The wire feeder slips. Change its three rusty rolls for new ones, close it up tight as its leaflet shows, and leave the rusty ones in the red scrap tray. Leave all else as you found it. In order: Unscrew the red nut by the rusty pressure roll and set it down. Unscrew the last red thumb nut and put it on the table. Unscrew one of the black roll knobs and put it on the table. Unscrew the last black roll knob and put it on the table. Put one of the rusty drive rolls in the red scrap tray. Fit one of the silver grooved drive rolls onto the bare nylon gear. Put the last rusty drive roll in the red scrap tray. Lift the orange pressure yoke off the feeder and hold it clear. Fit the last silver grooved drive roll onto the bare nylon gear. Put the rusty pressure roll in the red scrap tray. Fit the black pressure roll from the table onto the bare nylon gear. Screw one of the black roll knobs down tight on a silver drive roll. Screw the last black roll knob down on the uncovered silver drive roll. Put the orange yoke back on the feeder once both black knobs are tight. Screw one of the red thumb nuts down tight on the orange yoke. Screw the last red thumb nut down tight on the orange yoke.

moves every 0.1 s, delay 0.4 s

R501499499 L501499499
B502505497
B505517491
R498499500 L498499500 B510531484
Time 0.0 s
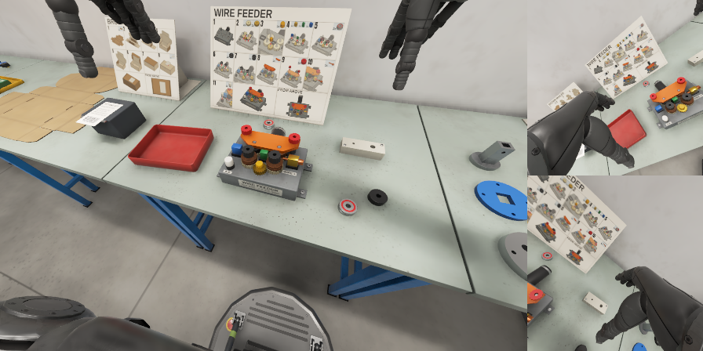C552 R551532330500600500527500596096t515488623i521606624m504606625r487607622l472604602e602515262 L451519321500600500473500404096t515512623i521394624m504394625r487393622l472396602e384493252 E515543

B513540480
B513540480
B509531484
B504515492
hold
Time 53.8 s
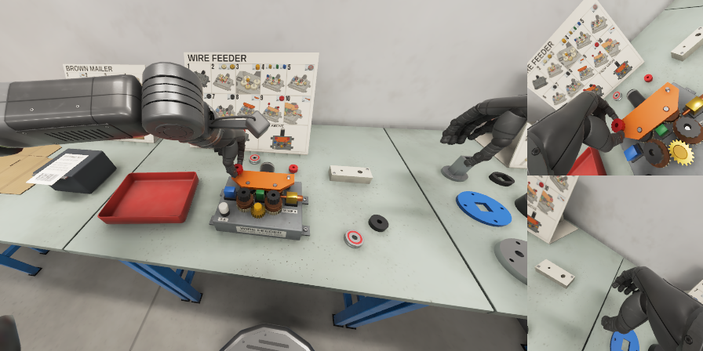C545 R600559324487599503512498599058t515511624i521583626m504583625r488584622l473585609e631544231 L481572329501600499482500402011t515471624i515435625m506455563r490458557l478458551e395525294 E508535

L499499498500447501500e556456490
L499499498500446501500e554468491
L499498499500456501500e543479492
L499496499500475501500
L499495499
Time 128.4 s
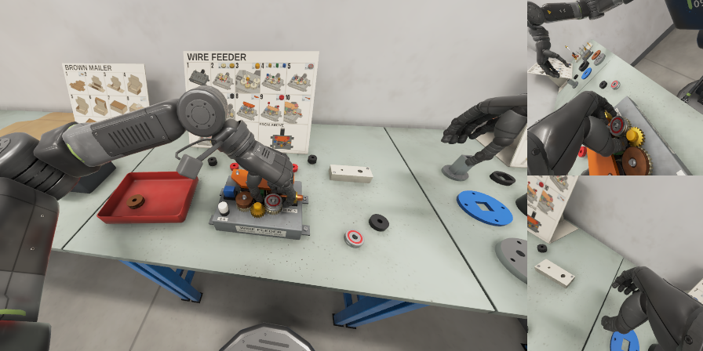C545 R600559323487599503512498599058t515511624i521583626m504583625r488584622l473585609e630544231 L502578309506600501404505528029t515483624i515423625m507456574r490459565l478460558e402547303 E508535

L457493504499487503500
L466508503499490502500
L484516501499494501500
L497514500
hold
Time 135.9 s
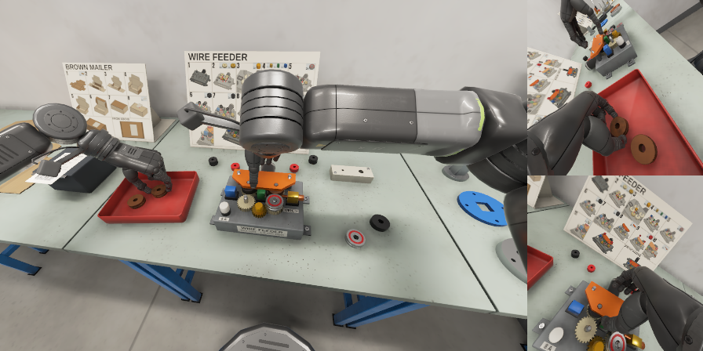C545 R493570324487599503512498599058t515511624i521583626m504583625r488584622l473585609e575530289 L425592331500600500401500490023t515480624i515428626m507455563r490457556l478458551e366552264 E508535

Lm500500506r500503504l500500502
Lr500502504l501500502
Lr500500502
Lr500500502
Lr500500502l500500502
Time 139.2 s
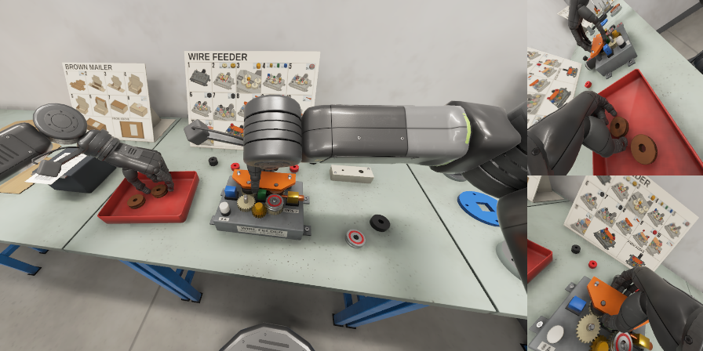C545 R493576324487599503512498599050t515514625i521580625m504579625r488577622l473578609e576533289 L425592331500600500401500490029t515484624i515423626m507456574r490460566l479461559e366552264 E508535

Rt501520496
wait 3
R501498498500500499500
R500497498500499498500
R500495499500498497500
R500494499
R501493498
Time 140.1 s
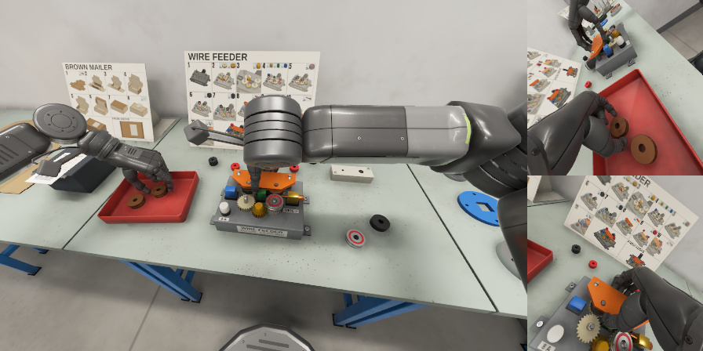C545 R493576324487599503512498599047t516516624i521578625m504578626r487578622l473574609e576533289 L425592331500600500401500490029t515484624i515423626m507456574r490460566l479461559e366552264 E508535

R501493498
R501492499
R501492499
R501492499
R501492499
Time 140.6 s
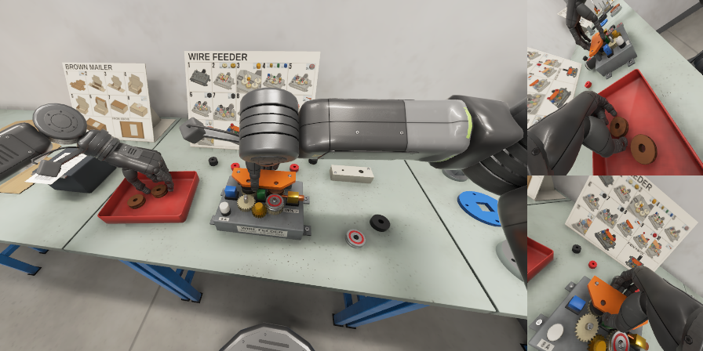C545 R493575323490599503510498599046t516516624i521578625m504578626r487577621l473574609e575532289 L425592331500600500401500490029t515484624i515423626m507456574r490460566l479461559e366552264 E508535

R501492499
R501492499
R501493499
hold
hold
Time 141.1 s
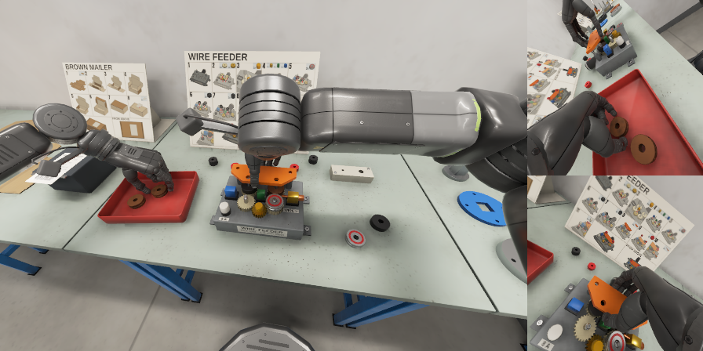C545 R493571324490599503510498599047t516516624i521578625m504578626r487577621l473574609e575530289 L425592331500600500401500490029t515484624i515423626m507456574r490460566l479461559e366552264 E508535

hold
R506491499 L502487498
R514484500 L505475497500499500500t500502500i500498500
R533485501500500500500 L515465495500498500500
R550492502t499520496i499488498r501497500 L525464492500497500500
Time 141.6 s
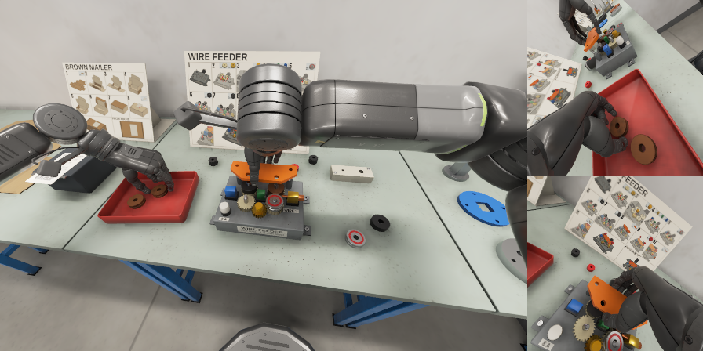C545 R493570324490599503510498599047t516516624i521578625m504578626r487577621l473574609e575529289 L425592331500600500401500490029t515484624i515423626m507456574r490460566l479461559e366552264 E508535

R560497503499500500500 L537467489500497500500
R561498503 L546472486500497500500
R560499503 L550476485500497500500
R560499503500500499500 L551478484500497500500e512488521
R560498504 L552481484500497500500
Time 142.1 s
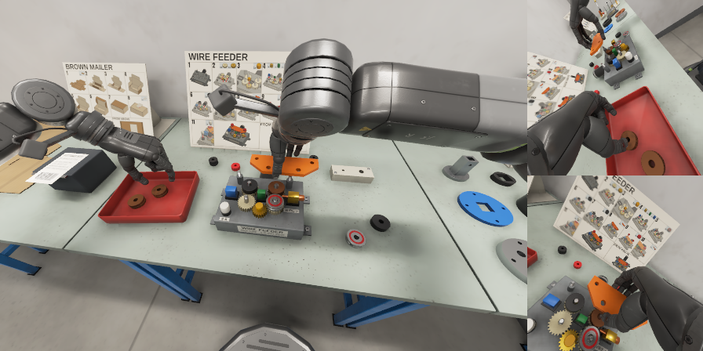C545 R508565324490599503510498599046t516516624i521578625m504578626r488577622l473574609e585529284 L432579329500600500401500487031t515485624i515421626m507456574r490460566l479461559e367550266 E508535

R560498503 L552484484500497500500
R560499504 L553488484500497499500
R561499504499501499500 L555491483500497499500
R561498504 L556495483500497500500e528487531
R561498503 L555498483500497500500e531484530
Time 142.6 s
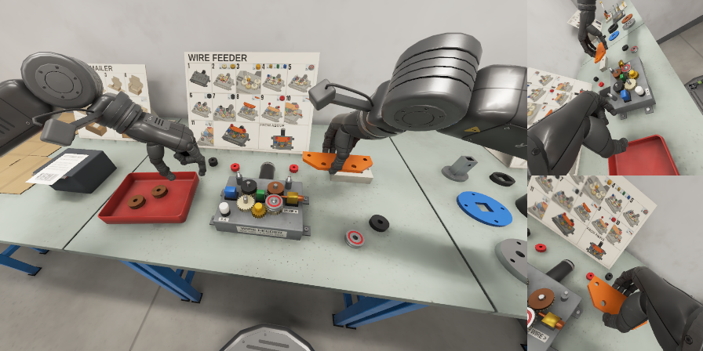C545 R538565326490599502510499600047t515516624i521578625m504578626r488577622l473574609e609535269 L457568321499600500402499482032t515485624i515421626m507456574r490460566l479461559e372545276 E508535

R560498503e520508465 L554499483e534483529
R560498503e516505468 L555499483500497499500
R558497503 L555498483501497499500
R554499503 L554499483500497499500
R539504502 L554499483500497499500
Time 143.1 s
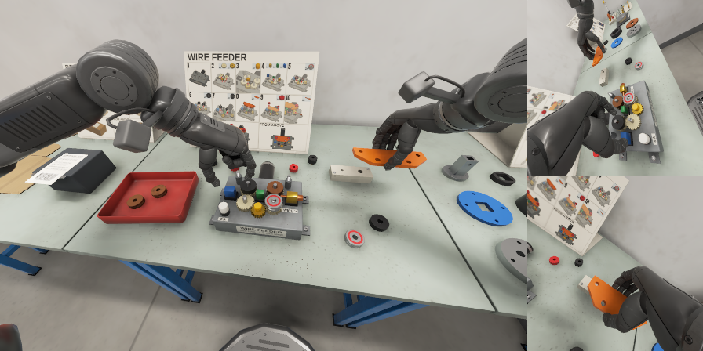C545 R568565327491600501511500599047t515516624i521578625m504578626r488577622l473574609e623540251 L484565313499600500403499477032t515485624i515421626m507456574r490460566l479461559e385539290 E508535

R523507501 L554500484500497499500
R509505500 L552503484501497500500e552484515
L550508484501497500500e552486511
L546516485500497499500e549495509
L543523486500497499500e546502508
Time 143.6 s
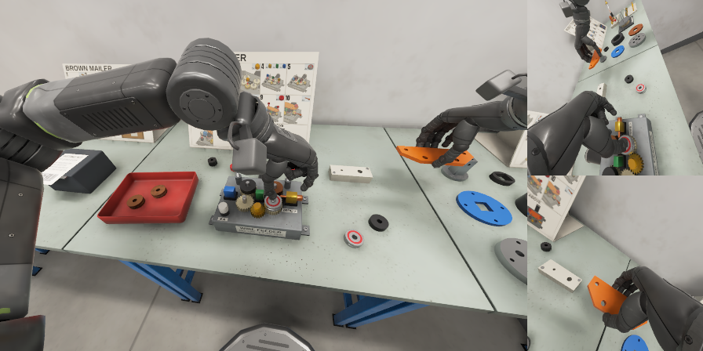C545 R593567329490600501511500599047t515516624i521578625m504578626r488577622l473574609e628544238 L512565304500600500404499472032t515485624i515421626m507456574r490460566l479461559e408531304 E508535

L541532487500497499500e545508507
L538535488501497499500
R499498500500500500500 L527531491
R498498499 L514524494
L504513498500499499500
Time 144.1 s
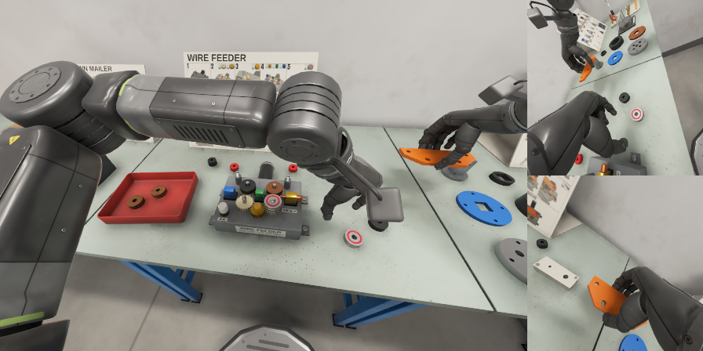C545 R595568329491600501511500599047t515516624i521578625m504578626r488577622l473574609e629545237 L536573296499600500406499467032t515485624i515421626m507456574r490460566l479461559e434526309 E508535

hold
hold
hold
L499499499
hold
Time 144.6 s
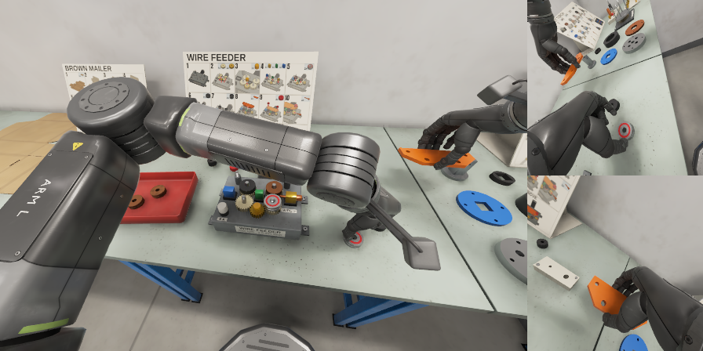C545 R594568329491600501511500599047t515516624i521578625m504578626r488577622l473574609e629545237 L546586293500600500407500464032t515485624i515421626m507456574r490460566l479461559e448531310 E508535

hold
R499498499
hold
R498498499 L497499500
R497498499
hold
L498499499
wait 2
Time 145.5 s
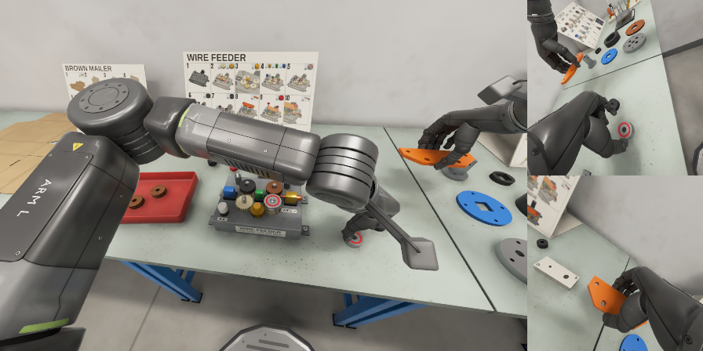C545 R594568329491600501511500599047t515516624i521578625m504578626r488577622l473574609e629545237 L545586293500600500407500464032t515485624i515421626m507456574r490460566l479461559e447531310 E508535

L498506499
L498513498t500497500i500503500
L498517498t500494500i500505500
L499514499i500505500
L499508499t500496500i500506500
Lt500497500i500506500
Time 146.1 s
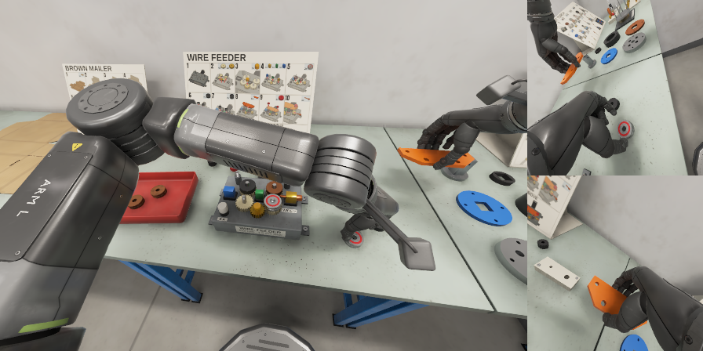C545 R594568329491600501511500599047t515516624i521578625m504578626r488577622l473574609e629545237 L545587293500600500407500464032t515485624i515421626m507456574r490460566l479461559e447532311 E508535

Lt500497500i500506500
Lt499500500i500501499
Lt500496499i500506498m500500499
Rt501520496i500489499m501492498r499497499 Lt501490498i501511497m500500497r500500497l500500498
Lt502485497i502515497l501500497
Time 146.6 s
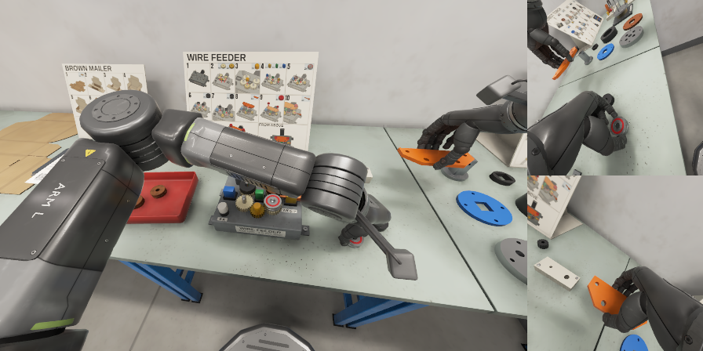C545 R594568329491600501511500599047t515516624i521578625m504578626r488577622l473574609e629545237 L545593293500600500407500464022t515480624i515428626m507456574r490460566l479461559e447536311 E508535

L499499499t501486497m500500497
Lt501486497m500500497r500500497l501499497
L498493499500501500500m500500497
L497482499500503500500m500500497r500500497l500500498
L493470501500504500500m500500497r500500497l500500498e490484497
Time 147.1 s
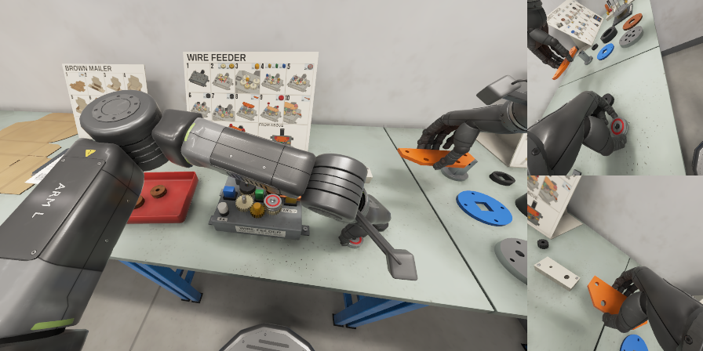C545 R594568329491600501511500599047t516516624i521578625m504578626r487577621l473574609e629545237 L545593293500600500407500464020t515479624i515431625m507456572r490460564l479461558e447536311 E508535

L485461504500506500500e481481496
L476457506500507500500m500500497r499499497l500499498e471481495
L468459508500507500500e465488495
L462464510500507500500m500500497l500499498e459495495
L458471511500508500500e459501494
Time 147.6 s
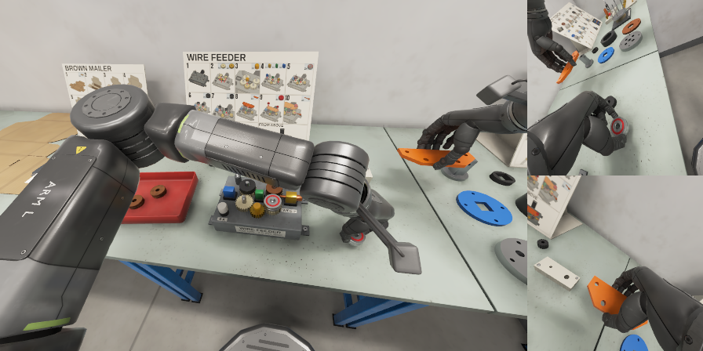C545 R594568329491600501511500599047t516516624i521578625m504578626r487577621l473574609e628545237 L544587293500600500405500467020t515478624i516430625m507456568r491460560l479460554e445533311 E508535

L454479512500508500500m500499498r500499499l500499499e456505492
L451487513500508500500
L449494513500507501500
L447497514500507501500r500498499
L447498514500508501500
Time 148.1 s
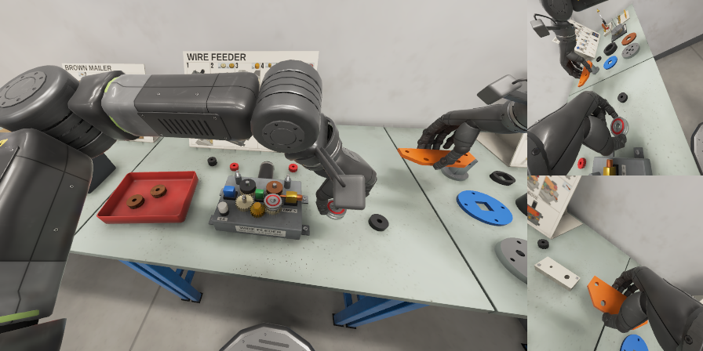C545 R594568329491600501511500599047t516516624i521578625m504578626r487577621l473574609e629545237 L528568298500600500402500480020t515478624i516430625m507456564r490459557l478459551e427527308 E508535

L446499514499508500500
L451502513499508500500e463515480
L458507512500507500500
L471512508500505501500
L486515503500503501500
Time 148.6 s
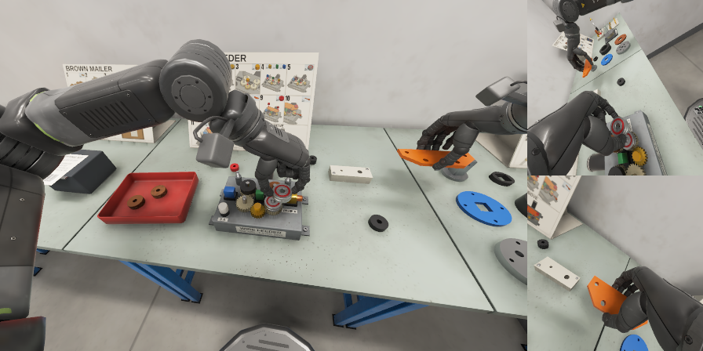C545 R594568329491600501511500599047t516516624i521578625m504578626r487577621l473574609e629545237 L503565306500600501400500493020t515478624i516430625m507455563r490457556l478458551e403535303 E508535

L496513500
hold
hold
hold
L499499499
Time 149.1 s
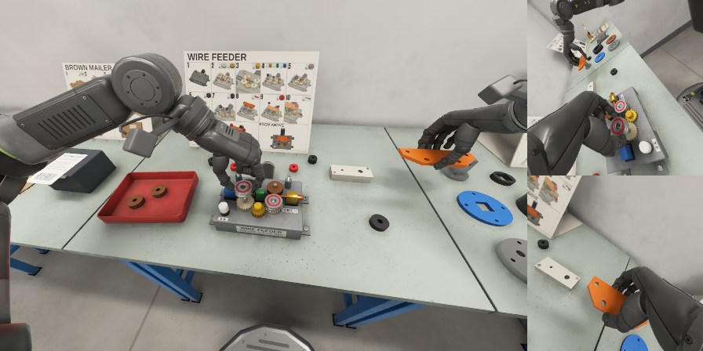C545 R595567329491600501511500599047t516516624i521578625m504578626r487577621l473574609e629545237 L486570311500600500400500503020t515478624i516430625m507455563r490457556l478458551e390542295 E508535

Rt499520496r501498500
hold
hold
L500500499
L500502499
L500504499
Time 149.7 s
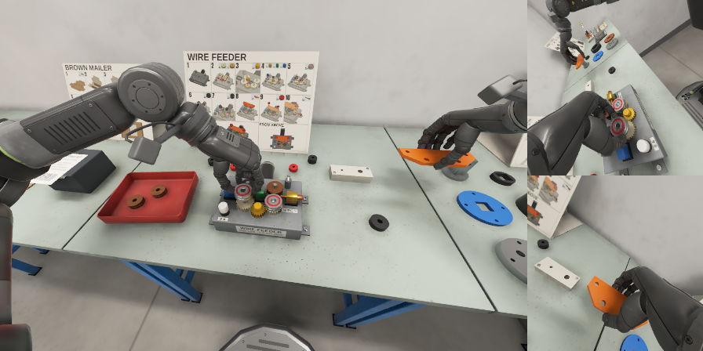C545 R594568329491600501511500599047t515516624i521578625m504578626r487577621l473574609e629545237 L486572311500600500400500503020t515478624i516430625m507455563r490457556l478458551e390543295 E508535

L500504499
L499504499
L499504499
L499504499
L499505499
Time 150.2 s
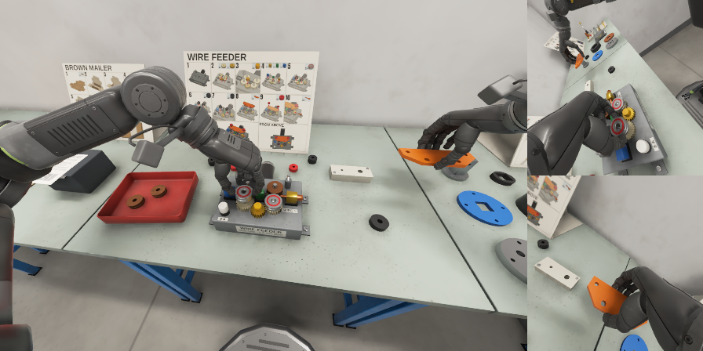C545 R594568329491600501511500599047t515516624i521578625m504578626r488578622l473574609e629545237 L486573311500600500400500503020t515478624i516430625m507455563r490457556l478458551e390544295 E508535

Rt501521496 L499505499
L499505499
L499504499
L499504499
L499504499t500493499i500507499
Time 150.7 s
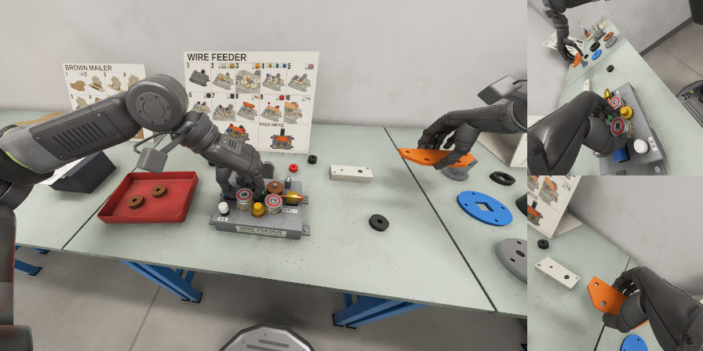C545 R594568329491600501511500599047t515516624i521578625m504578626r488578622l473574609e629545237 L486576311500600500400500503020t515478624i516430625m507455563r490457556l478458551e390545295 E508535

Lt501500500i500501500
Lt500501500i500499500
Lt500502500i501498500
Lt500502500
Lt500503500i500497500
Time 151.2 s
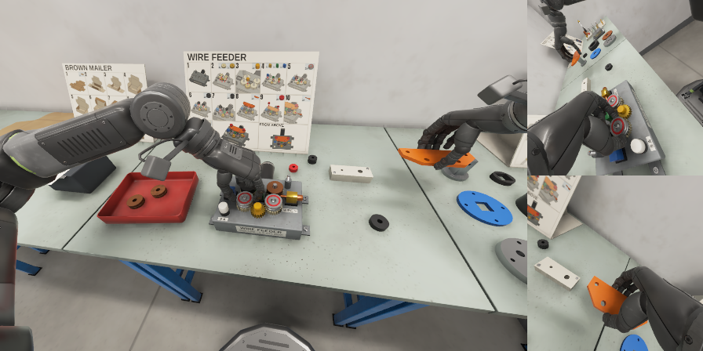C545 R594568329491600501511500599047t515516624i521578625m504578626r488578622l473574609e629545237 L486578311500600500400500503021t515479624i515430625m507455563r490457556l478458551e389546295 E508535

Lt500503500i500497500
L500499499t500501500i500496500m500501504r500501502l500501501
Li500497500m500502507r500502506l500501503
Li499498500m500501509r500502504l500501503
Lr500503504l501502506
Lt499501500m499499504r500502504l500500503
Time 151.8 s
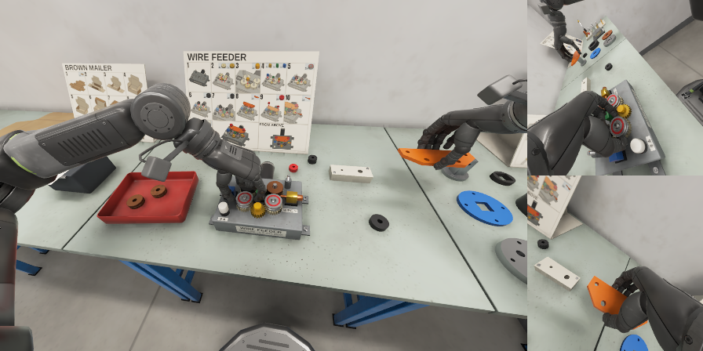C545 R594568329491600501511500599047t515516624i521578625m504578626r488578622l473574609e629545237 L486578311500600500400500503027t515483624i516426626m507455563r490457556l478458551e389546295 E508535

Rt502521496m500492497 Lm499500503l500500503
Ll500500502
Lm500500501r500500502
L499497499
L499486499500501500500l501500501
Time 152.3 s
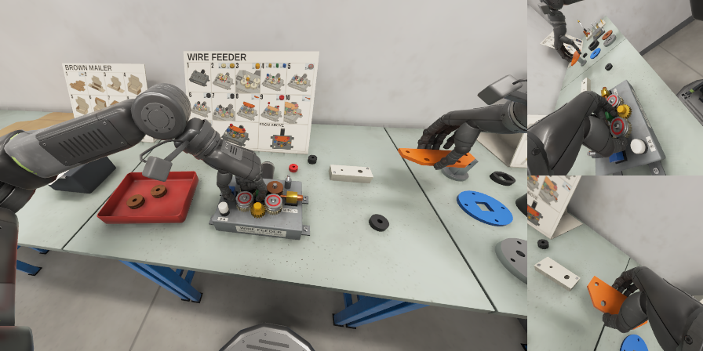C545 R594568329491600501511500599047t515516624i521578625m504578626r488578622l473574609e629545237 L486579311500600500400500503028t515483624i515423626m506456573r490461563l478460557e389546295 E508535

L501473500500502500500r500499501
L510467504500503500500
L521469509500504500500e524483516
L535481515500505500500e538485523
L543494519500504500500e544493525
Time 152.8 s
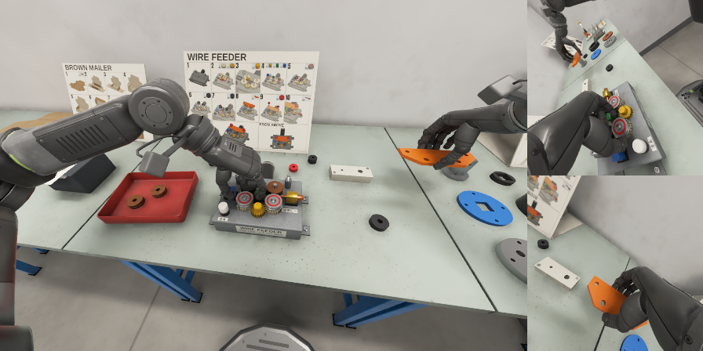C545 R594568329491600501511500599046t516516624i521578625m504577625r488577622l473574609e629545237 L486575311500600500400500504029t515483624i515423626m506456574r490461565l479461559e390546295 E508535

L533509514500503500500e532503518
L515517506e513508508
L502513500501501499500e502507502
L498505499e499503500
Rt500521496m500493498
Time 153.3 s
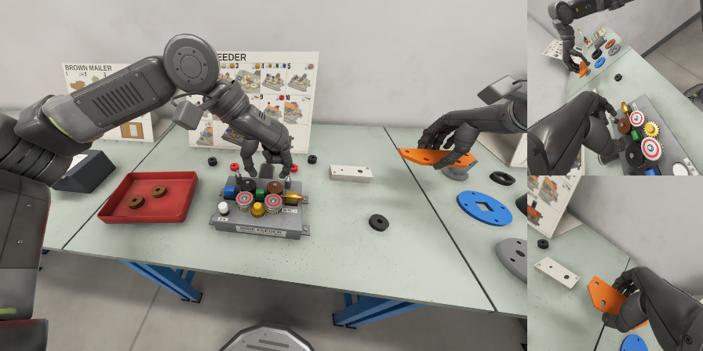C545 R594568329491600501511500599046t516516624i521578625m504577625r488577622l473574609e629545237 L501566318499600499401499511029t515483624i515423626m506456574r490460566l479460559e404539304 E508535

L499500499
hold
hold
hold
L499504498
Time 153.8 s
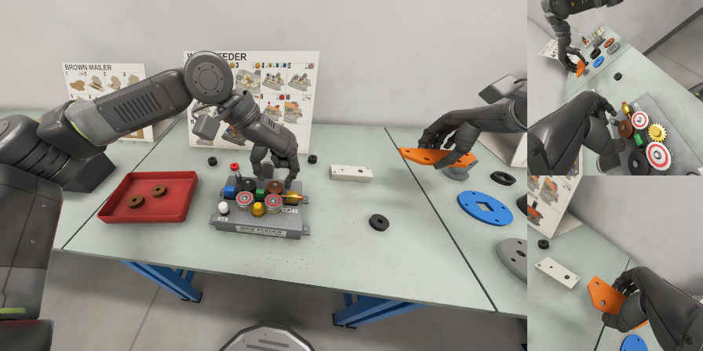C545 R594567329491600501511500599046t516516624i521578625m504577625r488577622l473574609e629545237 L503570318500600500401500512029t515483624i515423626m506456574r490460566l479460559e407541305 E508535

L499510498
L499513499
L499511500t500497500i500503500
L499510499t500495500i500505500
Rt499521496 L498509499i500505500
L498505499t500496500i500506500
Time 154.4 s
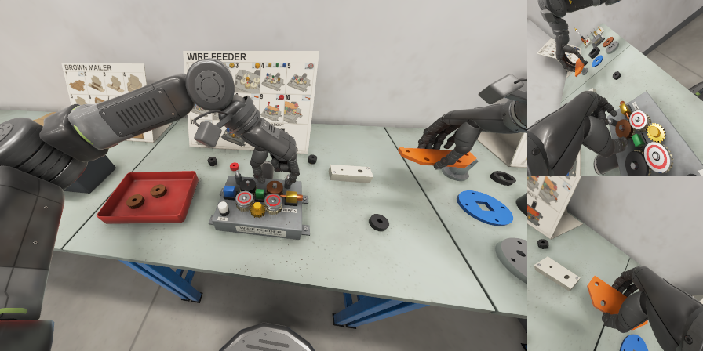C545 R594567329491600501511500599046t516516624i521578625m504577625r488577622l473574609e629545236 L503573318500600500401500512029t515483624i515423626m506456574r490460566l479460559e407542305 E508535

L499502499t500501500i500506500
Lt500499500i500503499
Lt501493499i501508498m500500499r500500499l500500499
Lt501486497i501511497m500500497r500500497l500500497
Lt501485497i501512497
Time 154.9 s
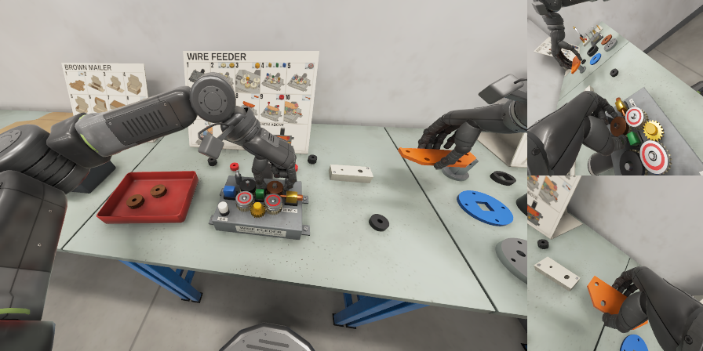C545 R594567329491600501511500599047t515516624i521578625m504577625r488577622l473574609e629545236 L503578318500600500401500512022t515479624i515428626m506456574r490460566l479460559e406545305 E508535

Lt501485497i501513497m500500497r500500497
Lm500500497r500500497l501499498
Lm500500497l501499498
L499494499m500500497r500500497l501499498
L499485499m500500497r500500497l500500498
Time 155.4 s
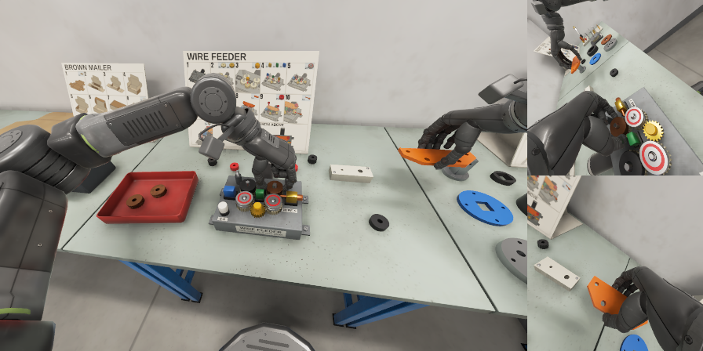C545 R594567329491600501511500599047t515516624i521578625m504577625r488577622l473574609e629545236 L503578318500600500401500512020t515479624i515430625m506456571r490460563l479460557e406545305 E508535

L499475499500498500500
L498468499500494500500m500500497r500499498l500500498
L487471500500489500500e490482492
L468481500500484500500e471488482
L451491500500480500500m500499498r499499499l500499499e457496473
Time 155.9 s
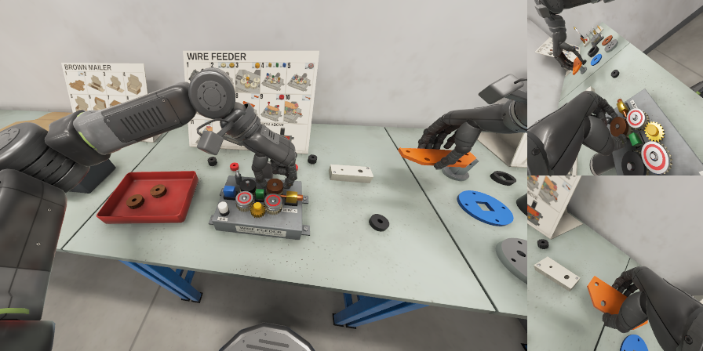C545 R594567329491600501511500599047t515516624i521578625m504577625r488577622l473574609e629545236 L503575318500600500401500512020t515479624i515430625m506456567r490460559l479459554e406544305 E508535

L443496501500479500500e453500467
L443498501500480500500
L443499501500479500500t500486497r500499499
L444501500500479500500
L444505501500479500500
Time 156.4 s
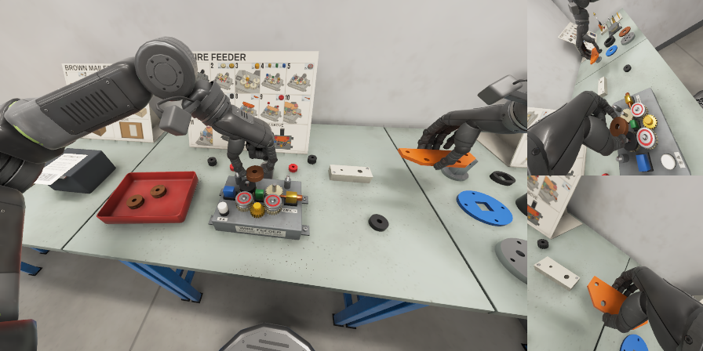C545 R594568329491600501511500599047t515516624i521578625m504577625r488577622l473574609e629545236 L490565319500600500401500487021t515479624i515430625m506456563r490459557l479459552e396538299 E508535

L446510501500480501500
L447515501500480501500
L448519501500479501500
L449523500500479500500
L458523500500482500500
